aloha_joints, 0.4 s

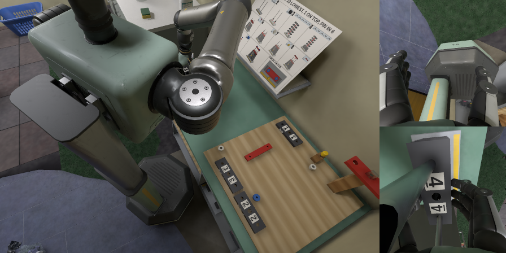R joints 99 -10 -123 79 -58 15 32, 489 81 970, 1 0 -100, -86 51 0, 52, tips 0 -48 145, 23 23 147, 0 22 148, -23 23 147. L joints -1 25 -106 25 0 9 -90, -22 362 470, -17 -12 -98, 96 -25 -13, 126, tips 0 76 145, 23 -74 147, 0 -74 147, -23 -74 147. Torso joints 857. Base. Camera -148 -370 1701, 43 28 -86, 57 -82 2
[-0.015, 0.442, -1.847, 0.432, -0.003, 0.161, -1.574, 1.00, 0.000, 0.076, 0.145, 0.023, -0.074, 0.147, 0.000, -0.074, 0.147, -0.023, -0.074, 0.147, 1.732, -0.181, -2.144, 1.383, -1.008, 0.259, 0.555, 0.42, 0.000, -0.048, 0.145, 0.023, 0.023, 0.147, 0.000, 0.022, 0.148, -0.023, 0.023, 0.147, 0.857, 0.000, 0.000, 0.000]

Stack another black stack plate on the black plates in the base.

[-0.015, 0.445, -1.847, 0.436, -0.002, 0.158, -1.575, 1.00, 0.000, 0.076, 0.145, 0.023, -0.074, 0.147, 0.000, -0.074, 0.147, -0.023, -0.074, 0.147, 1.732, -0.182, -2.144, 1.389, -1.009, 0.253, 0.559, 0.59, 0.000, -0.059, 0.145, 0.023, 0.038, 0.147, 0.000, 0.038, 0.147, -0.023, 0.039, 0.147, 0.857, 0.000, 0.000, 0.000]
